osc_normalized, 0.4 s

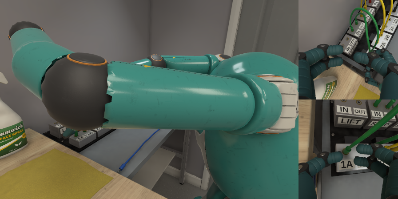R 612 85 925, 58 -42 -69, -33 -90 28, 19, tips 0 -18 129, 12 21 132, -12 16 131. L 656 103 1096, 34 -63 -70, -94 -21 -27, 16, tips 0 17 130, 12 -16 131, -12 -16 131. Base. Camera 208 588 1262, 21 -92 -33, -97 -23 3

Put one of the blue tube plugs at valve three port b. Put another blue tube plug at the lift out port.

[-0.312, -0.254, 0.221, -0.125, 0.335, 0.330, 0.73, 0.000, 0.000, 0.000, 0.000, -0.007, -0.002, 0.000, 0.000, 0.000, 0.000, 0.000, 0.000, 0.000, 0.000, 0.000, 0.74, 0.000, 0.000, 0.000, 0.000, 0.000, 0.000, 0.000, 0.000, 0.000, 0.000, 0.000, 0.000]
